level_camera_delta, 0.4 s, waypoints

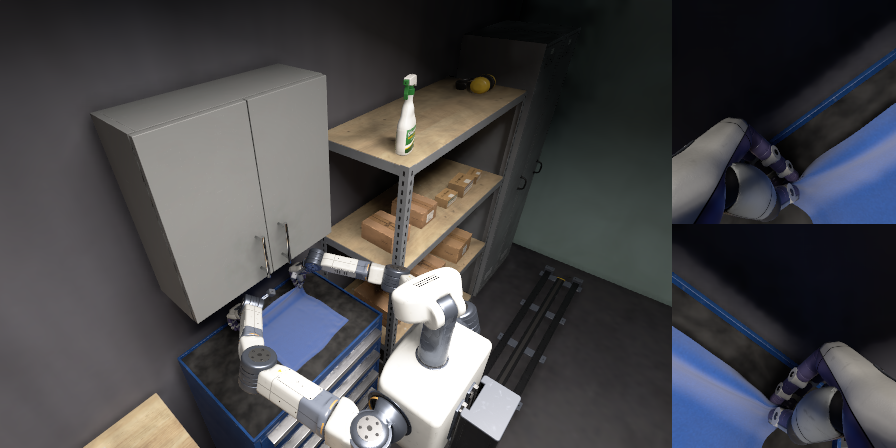R -190 1194 1200, 0 100 0, -75 0 67, 0, tips 15 37 125, 21 53 126, 5 52 126, -13 47 122, -28 49 109. L -380 1194 985, 0 100 0, 75 0 -66, 0, tips 14 -37 125, 21 -52 126, 3 -51 126, -12 -47 122, -28 -49 109. Base. Camera 1252, -1 59 81, 100 2 0

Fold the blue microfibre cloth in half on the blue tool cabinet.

R501499499500500500499t505538480i499478490m500489493r500500500l500500500 L501499499t506463482i498523489m502511494l500500500
